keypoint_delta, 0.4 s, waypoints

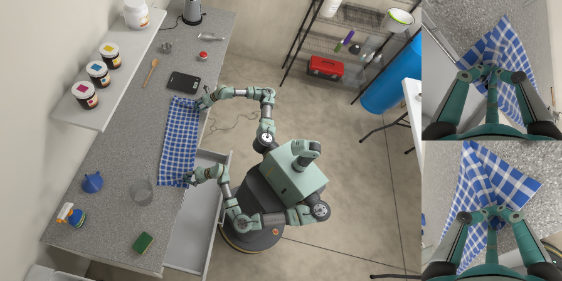R 49 1401 1080, -67 74 5, 74 67 -5, 0, tips 0 -6 146, 7 0 147, -8 5 146. L 7 1404 568, -74 66 10, -65 -75 10, 0, tips 0 6 147, 9 -5 147, -6 -2 147. Camera 2348, 9 86 50, 99 -10 0

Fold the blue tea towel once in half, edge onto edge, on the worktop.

R501503500473476502531528498t500528479i466483468m533480470 L502501500473471504530534495t500471479i463521467m535518467
